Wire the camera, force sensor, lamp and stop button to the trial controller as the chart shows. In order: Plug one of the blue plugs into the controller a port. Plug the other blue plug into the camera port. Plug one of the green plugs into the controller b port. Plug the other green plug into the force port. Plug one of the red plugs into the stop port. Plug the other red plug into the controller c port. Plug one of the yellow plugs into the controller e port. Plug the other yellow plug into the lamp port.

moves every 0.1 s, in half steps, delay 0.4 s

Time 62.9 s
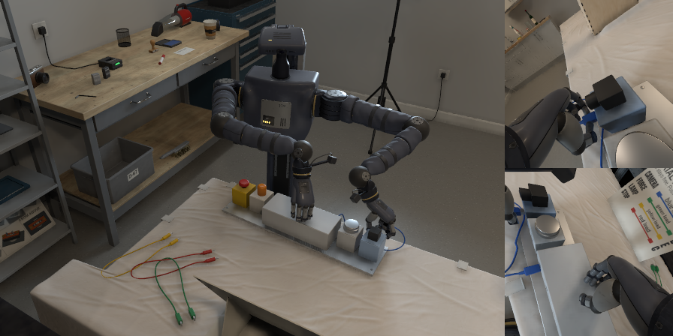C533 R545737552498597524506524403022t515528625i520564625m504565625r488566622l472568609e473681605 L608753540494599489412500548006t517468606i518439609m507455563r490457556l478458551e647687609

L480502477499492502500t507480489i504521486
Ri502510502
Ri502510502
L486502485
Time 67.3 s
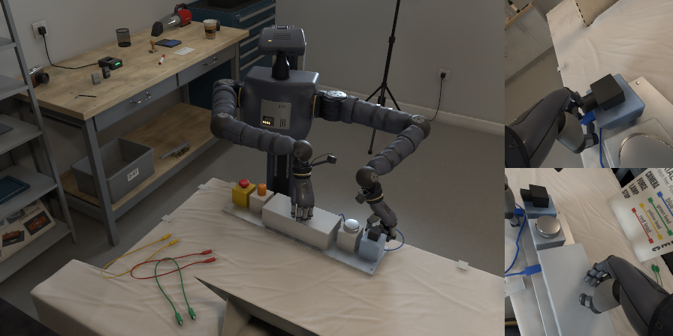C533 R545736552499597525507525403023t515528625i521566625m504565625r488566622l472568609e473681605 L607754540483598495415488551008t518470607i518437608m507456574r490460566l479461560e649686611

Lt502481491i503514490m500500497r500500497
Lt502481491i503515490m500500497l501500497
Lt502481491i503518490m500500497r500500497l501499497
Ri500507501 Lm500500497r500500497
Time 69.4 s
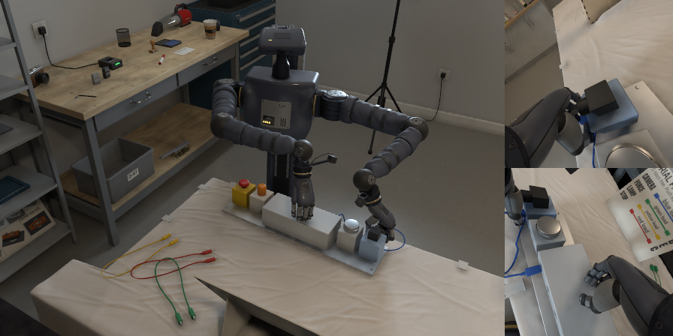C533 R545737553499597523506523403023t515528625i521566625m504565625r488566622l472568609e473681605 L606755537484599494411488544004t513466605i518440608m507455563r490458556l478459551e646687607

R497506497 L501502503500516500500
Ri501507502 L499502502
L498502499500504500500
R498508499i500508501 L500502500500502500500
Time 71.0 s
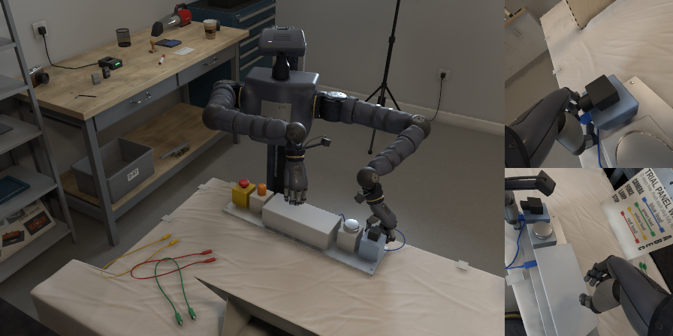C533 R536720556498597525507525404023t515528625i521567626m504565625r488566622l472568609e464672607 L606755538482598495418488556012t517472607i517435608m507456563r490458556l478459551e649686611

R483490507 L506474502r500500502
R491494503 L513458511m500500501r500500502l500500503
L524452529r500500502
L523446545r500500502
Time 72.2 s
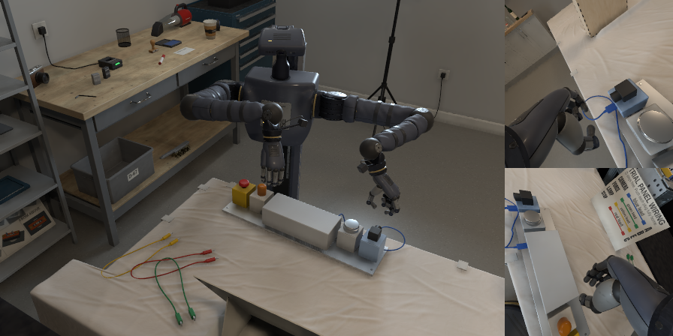C533 R520708564498597526507526404023t515528625i521565626m504565625r488566622l472568609e447666612 L607732551482598495418488556016t517475607i517431608m506457574r490460566l479461559e655684622

L458452512
L477472507
L488486505
L493492502
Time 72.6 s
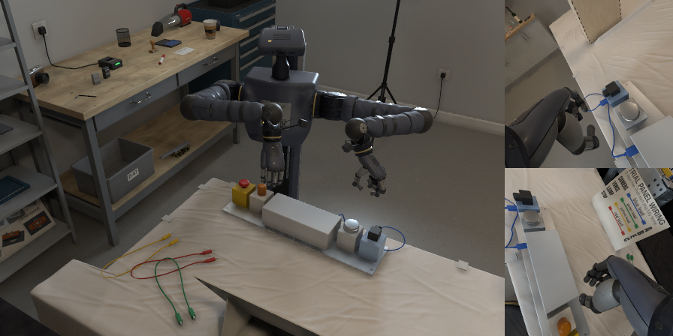C533 R520708564498597526507526404023t515528625i521565626m504565625r488566622l472568609e447666612 L593716556482598495418488556016t517475607i517431608m506457574r490460566l479461559e650679613

hold
hold
hold
hold
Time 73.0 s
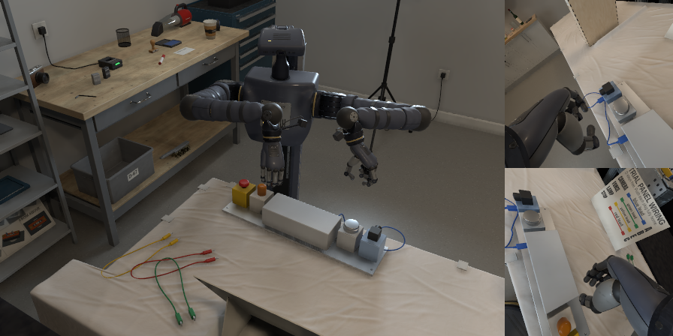C533 R519708564498597526507526404023t515528625i521565626m504565625r488566622l472568609e447666612 L587709558482598495418488556016t517475607i517431608m506457574r490460566l479461559e646675608

hold
hold
L501500503
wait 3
Rt500499500i500502500
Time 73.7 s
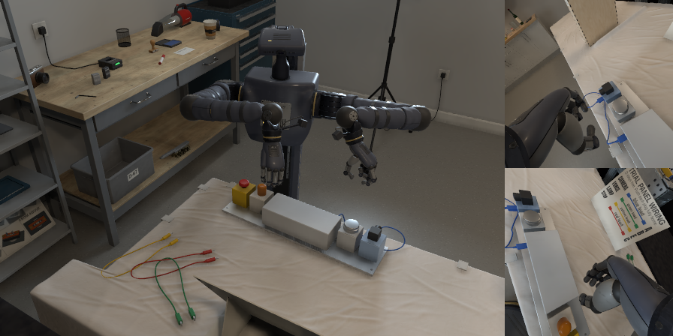C533 R520708564498597526507526404023t515528625i521565626m504565625r488566622l472568609e447666612 L587708558482598495418488556016t517475607i517431608m506457574r490460566l479461559e646674608

Rt500491502i501512503m500507502r500495497l500499500
Rt500476502i502526502m500520503r501481485l503487494
Rt500466500i502531500m501532502r502472463l507473479
Rt500468497i502528496m502533499r502480454l507472461
Rm502523497r501492464l503486460
Rl500497472
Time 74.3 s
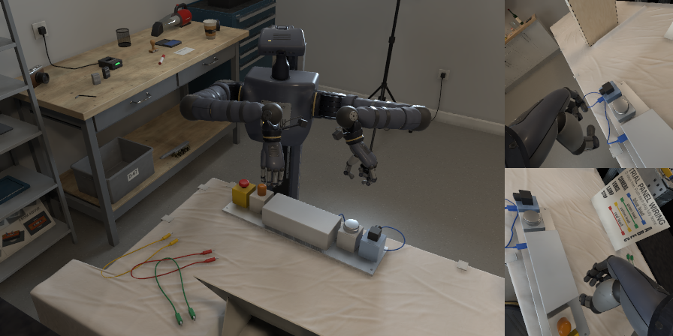C533 R520708564498597526507526404024t515528625i521566626m504566625r488566622l472568609e447666612 L587708558482598495418488556016t517475607i517431608m506457574r490460566l479461559e646675608

hold
Rr500500498l501500496
Rt503513502i498503499m498487501
Rt504524503i498499500m498484501
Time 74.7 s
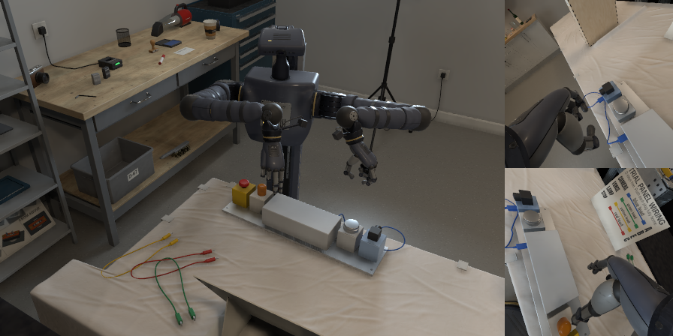C533 R520708564498597526507526404093t515493625i524601626m505600627r490538579l479539580e447666612 L587708558482598495418488556016t517475607i517431608m506457574r490460566l479461559e646675608

Rt504534504m498484501
Rt503530501i499496501m499487499
Rt502526499i500494501m500491499
Rt502519497i500493501
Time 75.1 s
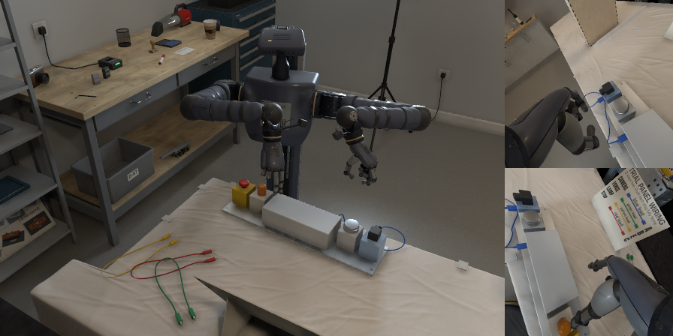C533 R520708564498597526507526404096t515488623i524604625m506606625r490539569l479539561e447666612 L587708558482598495418488556016t517475607i517431608m506457574r490460566l479461559e646675608

Rt501512498i500494501
Rt501506499i500494500
Ri500494500
Ri500495500
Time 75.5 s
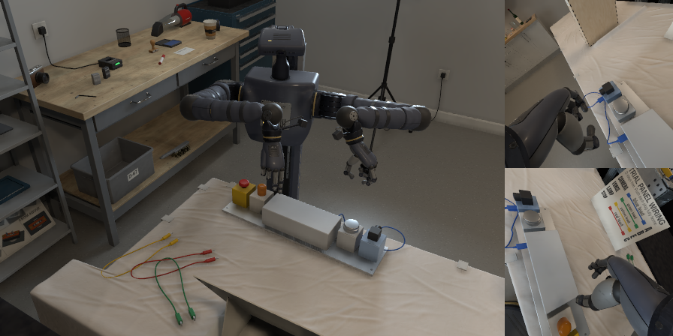C533 R520708564498597526507526404051t520527627i522601626m504585625r490539569l479539561e447666612 L587708558482598495418488556016t517475607i517431608m506457574r490460566l479461559e646675608

Ri499494500
Ri499494500
Ri500495499
R500500500i500496499
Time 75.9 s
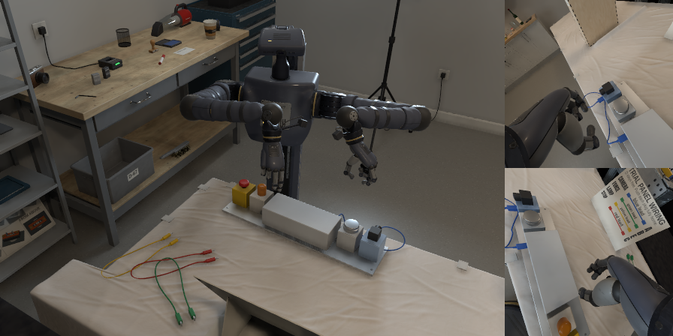C533 R520708564498597526507526404034t521538625i522591626m504583625r490539569l479539561e447666612 L587708558482598495418488556016t517475607i517431608m506457574r490460566l479461559e646675608

R501500496498500499500
R503498490495498496500i500499500
R505498485491498495500
R505496478488498492500
R507494473484496491500
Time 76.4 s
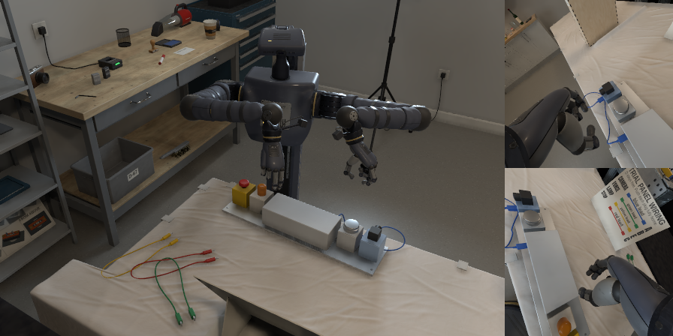C533 R520708564498597526507526404030t521538625i521584626m504583625r490539569l479539561e447666612 L587708558482598495418488556016t517475607i517431608m506457574r490460566l479461559e646675608

R509490465480494489500
R511486459477494486500
R510482455473492485500
R511478453470490484500
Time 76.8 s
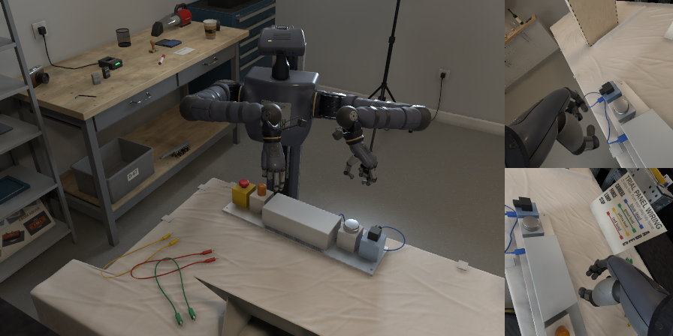C533 R520708561500598521508521403030t521538625i521583625m504583625r490539569l479539561e446667612 L587708558482598495418488556016t517475607i517431608m506457574r490460566l479461559e646675608

R512474451468490483500
R512468449464488482500
R512460451459486483500e479516506
R510454455455484483500e477516507
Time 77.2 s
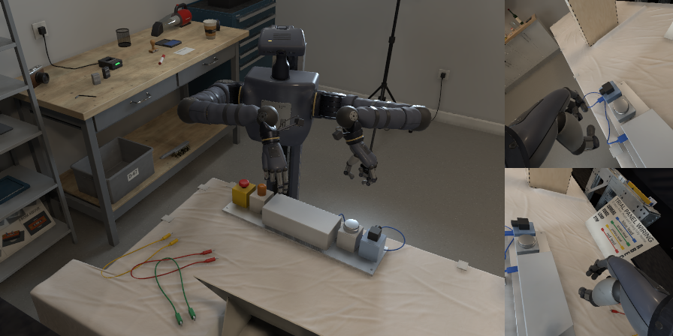C533 R523705551510599504515503401030t521538625i521583626m504583625r490539569l479539561e444669612 L587708558482598495418488556016t517475607i517431608m506457574r490460566l479461559e646675608

R507450458452480484500e477518507
R507444465450478486500e477524507
R505442472449476488500e477528507
R507440484447474489500e479528506
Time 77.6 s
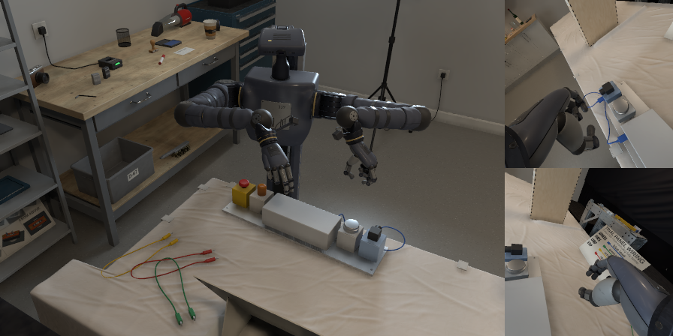C533 R526698539523595480522475406030t521538625i521583626m504583625r490539569l479539561e441673613 L587708558482598495418487556016t517475607i517431608m506457574r490460566l479461559e646675608

R504440495444472492500e476528509
R503446509443468494500e473532512 L500500500
R503452522444466498500e472534514
R503462535442464504500e475532513
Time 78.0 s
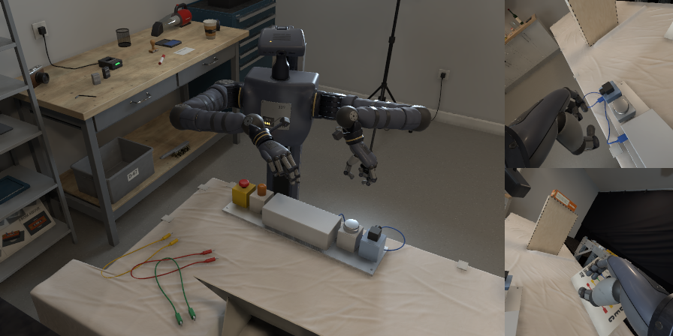C533 R529686531537580453532442425030t521538625i521583626m504583625r490539569l479539561e436677614 L587708558482598495418487556016t517475607i517431608m506457574r490460566l479461559e646675608

R483474534432470520500
R443488515414484545500
R410504498398496568500
R395518493394500581500e446496541 Le500502500
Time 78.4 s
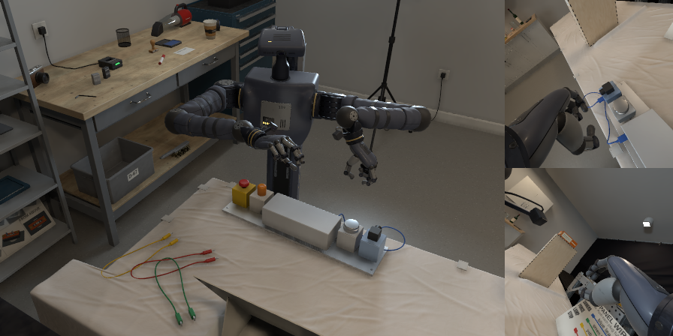C533 R530673531552556435543417463030t521538625i521583626m504583625r490539569l479539561e431682616 L587708558482598495418487556016t517475607i517431608m506457574r490460566l479461559e646675608

R391534498397500589500
R387546497404500593500
R381546484411504591500e456494545
R372544473420508590500e464502539 Le502502501
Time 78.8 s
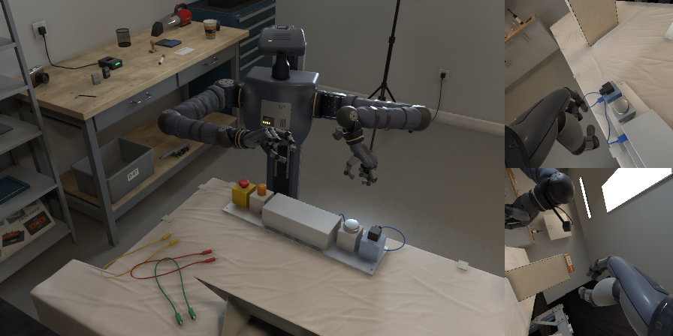C533 R520669535550527417570431520030t521538625i521583626m504583625r490539569l479539561e422685622 L587708558482598495418487556016t517475607i517431608m506457574r490460566l479461559e646674608

R366544473428508590500e467504538
R360548477436506593500e468500540 Le500496500
R354554484446502596500e471498539
R348556490456502597500e472498539 Le500500500
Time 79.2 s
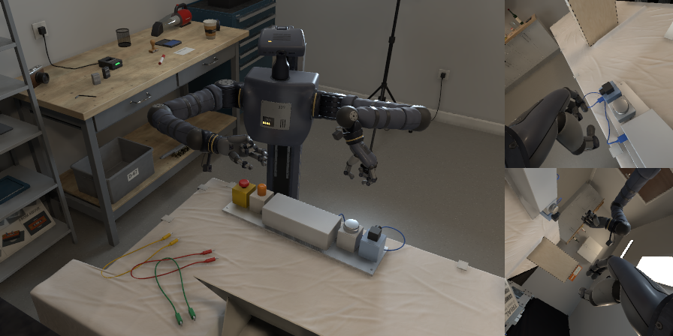C533 R496676533542493410590512541030t521538625i521583626m504583625r490539569l479539561e412684632 L587708558482598495418487556016t517475607i517431608m506457574r490460566l479461559e646675608

R339556498464500598500e472500539
R334556507473498596500e474500540
R331556516484498594500e477500539
R327552526493498592500e479498539
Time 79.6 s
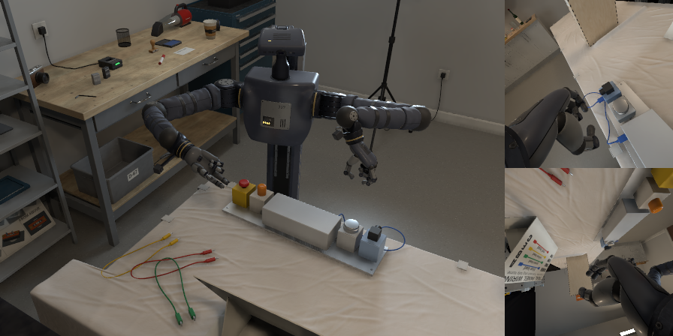C533 R467686529550481415557580516030t521538625i521583626m504583625r490539569l479539561e405685640 L587708558482598495418488556016t517475607i517431608m506457574r490460566l479461559e646675608

R328544536502498589500e479500537
R329540547510498585500e483500534
R331536559516500579500e483496539
R337530567523500573500e484500535
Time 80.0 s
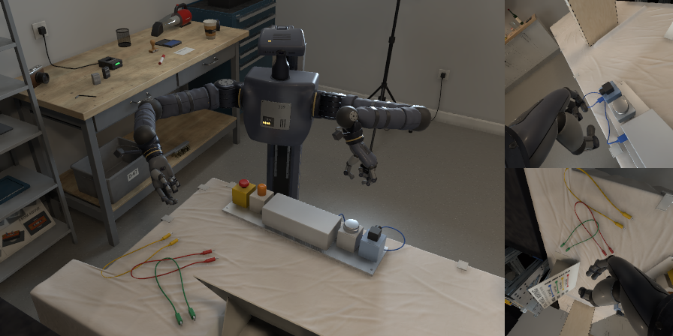C533 R432700531558503419491599496030t521538625i521583626m504583625r490539569l479539561e399686649 L587708558482598495418488556016t517475607i517431608m506457574r490460566l479461559e646675608

R346520574527502566500e488500532
R356516579529502560500e488498532
R366510582531504554500e488500530
R380504585533504548500e489502526
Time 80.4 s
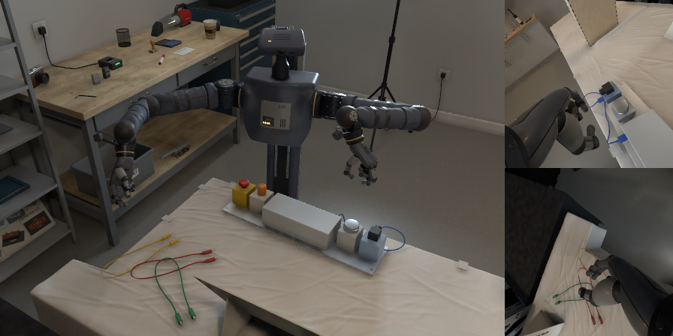C533 R395710541547542422434575501030t521538625i521583626m504583625r490539569l479539561e395686657 L587708558482598495418488556016t517475607i517431608m506457574r490460566l479461559e646675608

R392500585534506543500e492502525
R404498582532506536500e493500523
R418494576530506531500e494498519
R430492572527506526500e494500519
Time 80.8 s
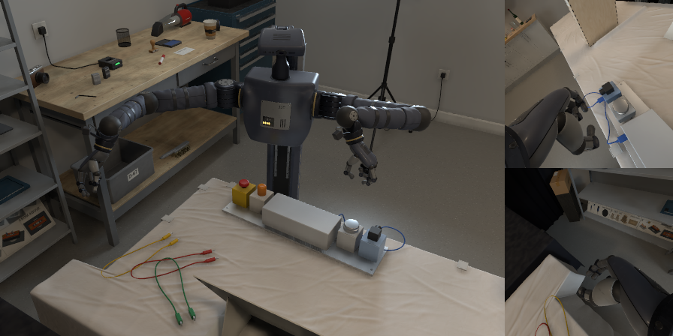C533 R362715558520573434408537513030t521538625i521583626m504583625r490539569l479539561e393686665 L587708558482598495418488556016t517475607i517431608m506457574r490460566l479461559e646675608

R442490563525506521500e496500513
R452492556522506518500e496500511
R462494545517506514500e497500510
R472494535513504511500e498500508
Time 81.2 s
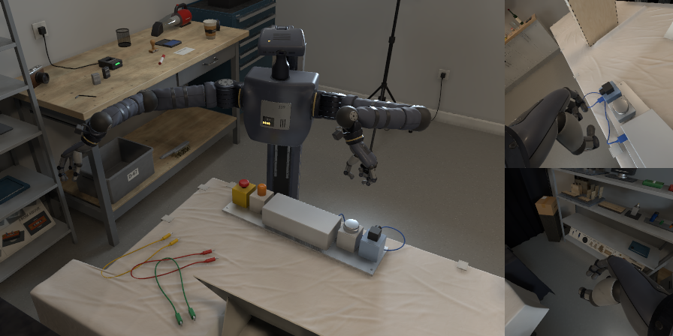C533 R340716577496589454403507522030t521538625i521583626m504583625r490539569l479539561e391686670 L587708558482598495418488556016t517475607i517431608m506457574r490460566l479461559e646675608

R482496524510504508500
R491498514
R496498505
hold
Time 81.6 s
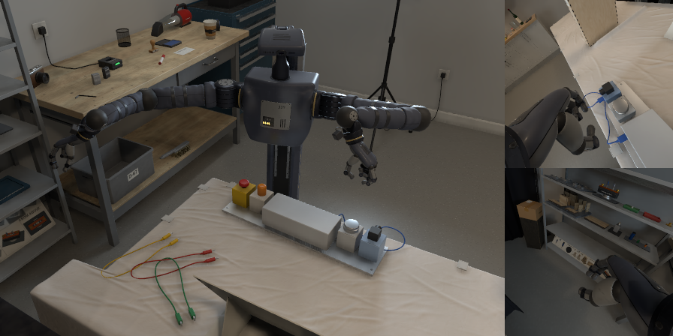C533 R329714590482593469404490526030t521538625i521583626m504583625r490539569l479539561e391686673 L587708558482598495418488556016t517475607i517431608m506457574r490460566l479461559e646675608

hold
hold
B500500503
B500500512
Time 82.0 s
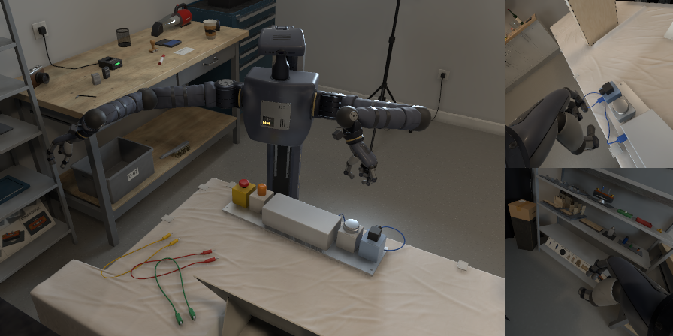C533 R326713594479594474405486527030t521538625i521583626m504583625r490539569l479539561e391686674 L587708558482598495418488556016t517475607i517431608m506457574r490460566l479461559e646675608

B500500524
R503500497 B500500537
L504500501 B500500548
R503498497 L504500501 B500500557
R503498499 B500500565
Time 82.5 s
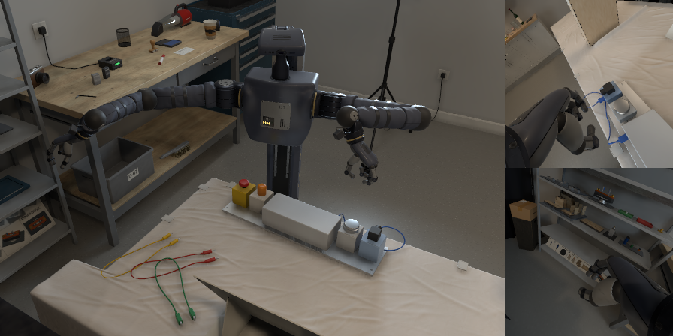C533 R327713591479594473404486526030t521538625i521583626m504583625r490539569l479539561e391686672 L588708559482598495418488555016t517475607i517431608m506457574r490460566l479461559e647675610

R503498499 L502500501 B500500571
R503500499 B500500576
B500500578
R500500500500498500500 B500500579
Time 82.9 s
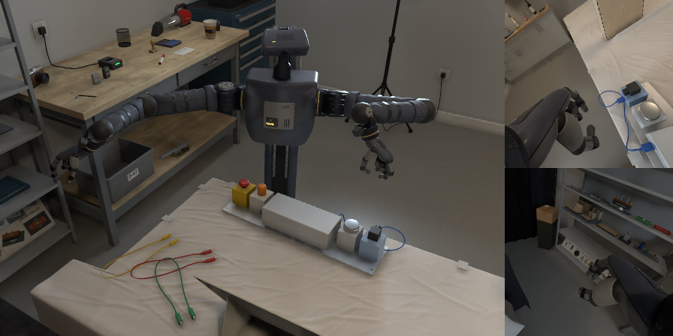C533 R342713565483594471402486513030t521538625i521583626m504583625r490539569l479539561e395686653 L606708567483598493411488544016t517475607i517431608m506457574r490460566l479461559e657675626

B499500578
R500498500500500500500 B499500575
R499498502 B500500570
B500500563
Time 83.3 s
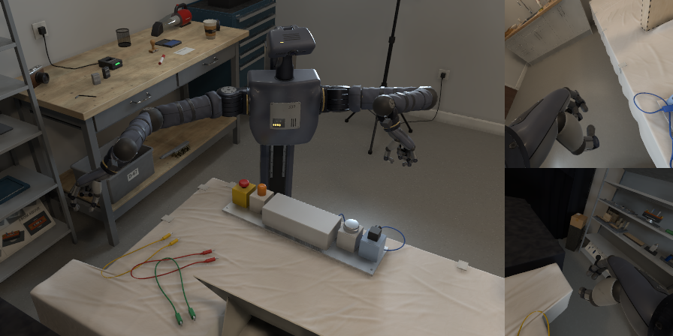C533 R374713526490594468401486491030t521538625i521583626m504583625r490539569l479539561e406686624 L631708587485598489404488523016t517475607i517431608m506457574r490460566l479461559e668675655

B500500554
R497500501 B500500544
B500500533
R496500501 L498500499 B499500522
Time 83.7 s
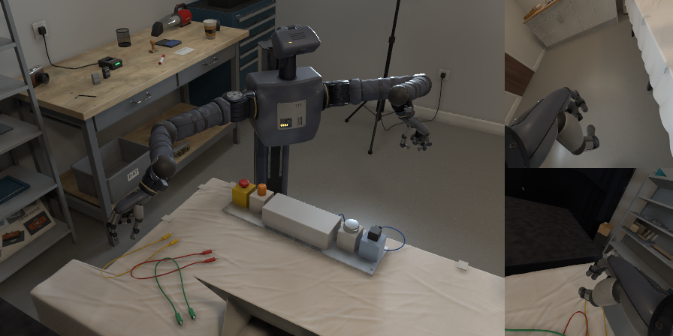C533 R414713495497594466406486469030t521538625i521583626m504583625r490539569l479539561e423686598 L651708611487598486401487501016t517475607i517431608m506457574r490460566l479461559e672675686

L499500497
R495500503 L497498497
hold
hold
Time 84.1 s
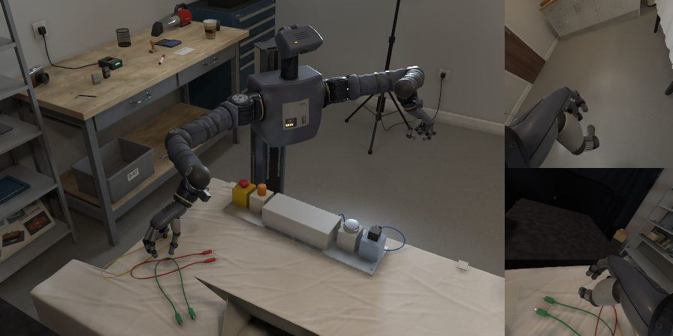C533 R442713481502594466411486456030t521538625i521583626m504583625r490539569l479539561e437686584 L660708628489598484402487488016t517475607i517431608m506457574r490460566l479461559e671675705

hold
hold
hold
hold
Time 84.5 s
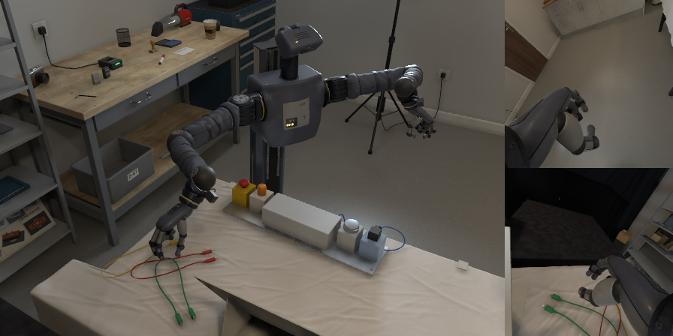C533 R445713480502594466412486455030t521538625i521583626m504583625r490539569l479539561e438686583 L661708630490598484402488486016t517475607i517431608m506457574r490460566l479461559e670675707

Rt494482500i503495500m502495500r500501497l500500499
Rt494472500i503504500m502503500
Rt495467500i502513500m502513500r500500498
Rt498465499i500522500m501522500r500501499
Rt500475498m500520499
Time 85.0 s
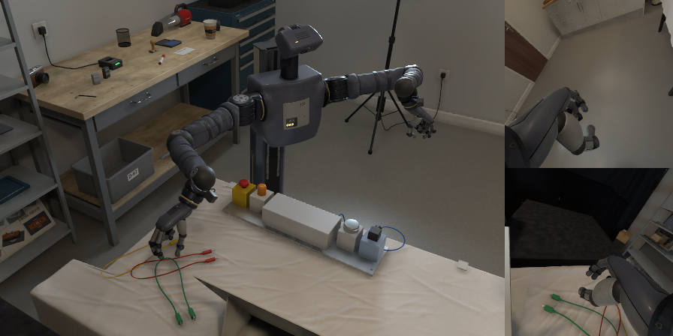C533 R444713480502594466412486455030t521538625i521583626m504583625r490539569l479539561e438686583 L661708630490598484402488486016t517475607i517431608m506457574r490460566l479461559e670675707

Rt500484498m500513500
Rt500493499i500504499m500506500
Ri500503499
hold
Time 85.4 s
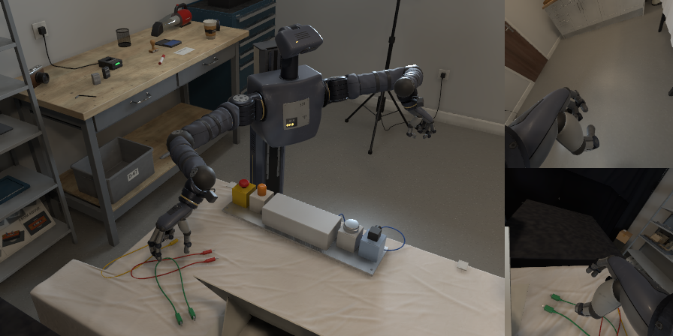C533 R444713480502594466412486455075t515505625i524595626m506594626r490540566l479539560e438686583 L661708630490598484402488486016t517475607i517431608m506457574r490460566l479461559e670675707

Rt502513501i498502499m498489500
Rt503522503i498496501m497484501
Rt504535503i499497501m498484501
Rt503528501i500501500m499486499
Rt502525500i500503499m500491499
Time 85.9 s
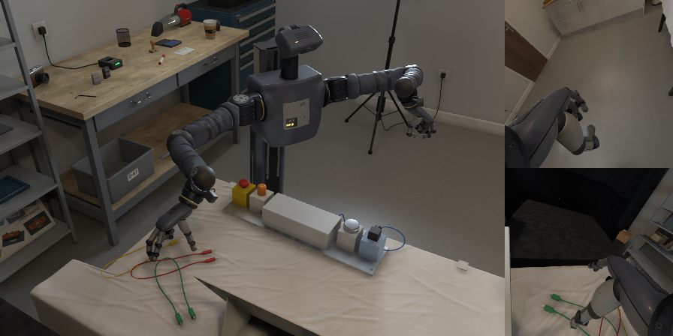C533 R444713480502594466412486455096t515488623i524605625m506607626r490540566l479539560e438686583 L661708630490598484402488486016t517475607i517431608m506457574r490460566l479461559e670675707

Rt502519498i500501500
Ri500498500
Ri500497501m500499500
Ri500501500
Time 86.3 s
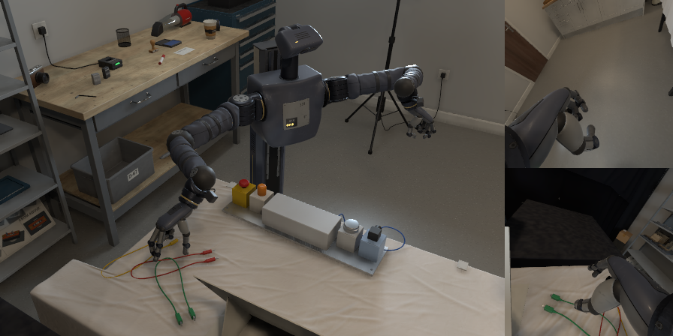C533 R445713480502594466412486455061t519519627i522601626m504589626r490540566l479539560e438686583 L661708630490598484402488486016t517475607i517431608m506457574r490460566l479461559e670675707

hold
Ri500503499
hold
hold
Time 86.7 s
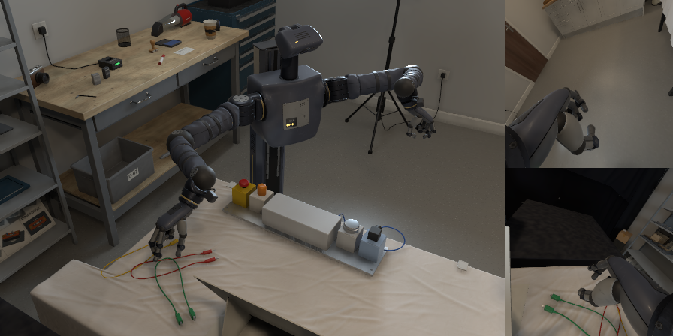C533 R445713480502594466412486455039t521537625i522599626m504583625r490540566l479539560e438686583 L661708630490598484402488486016t517475607i517431608m506457574r490460566l479461559e670675707

R508522496
R515548492i500503499
R523578487
R529596482
R534604480
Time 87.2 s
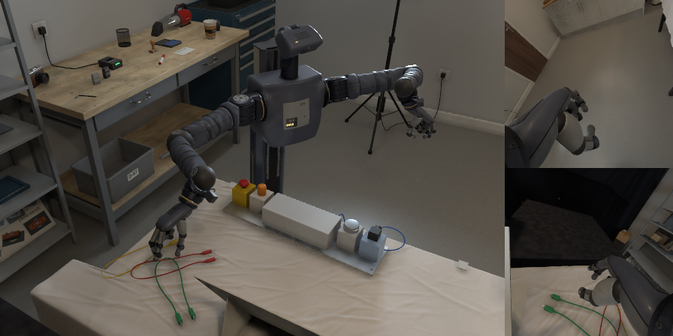C533 R445713480502594466412486455038t521538625i522600626m504583625r490540566l479539560e438686583 L661708630490598484402488486016t517475607i517431608m506457574r490460566l479461559e670675707

R532600481
R525580487
R517554493
R510530495
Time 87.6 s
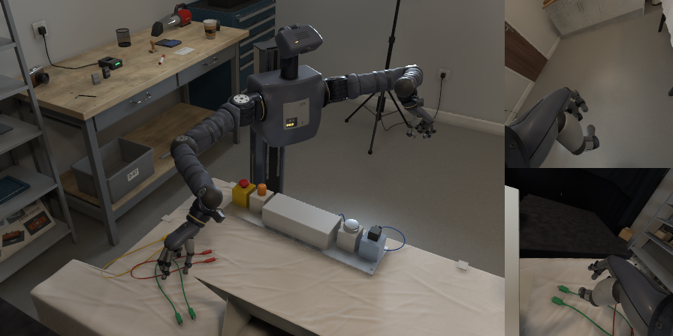C533 R449728478502594466412486455039t521538625i522600626m504583625r490540566l479539560e441690581 L661708630490598484402488486016t517475607i517431608m506457574r490460566l479461559e670675707

R505514497
R503506499
R500502500
hold
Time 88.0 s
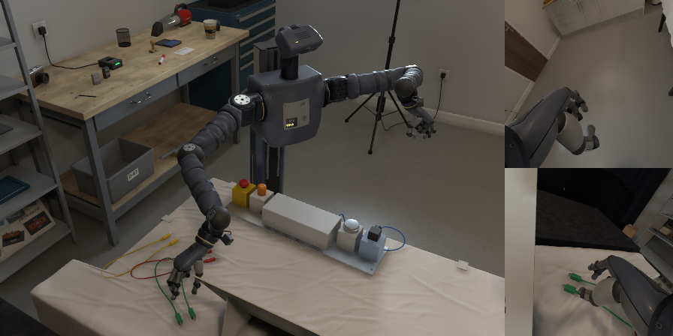C533 R455746474502594466412486455039t521538625i522600626m504583625r490540566l479539560e447696578 L661708630490598484402488486016t517475607i517431608m506457574r490460566l479461559e670675707

hold
hold
hold
hold
R506514487
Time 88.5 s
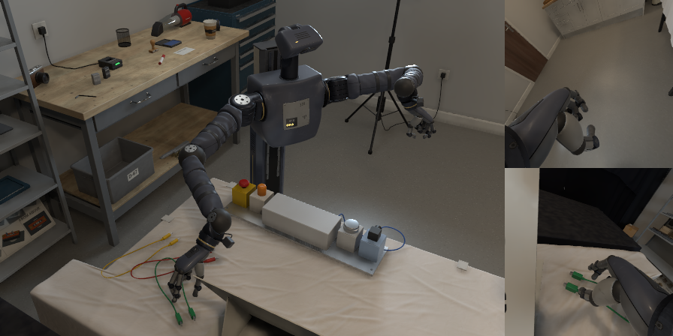C533 R455747474502594466412486455039t521538625i522601626m504583625r490540566l479539560e448697578 L661708630490598484402488486016t517475607i517431608m506457574r490460566l479461559e670675707

R512528475500502500500
R516538471
R511538478
R506536489
R501530496
R500518500500500500500
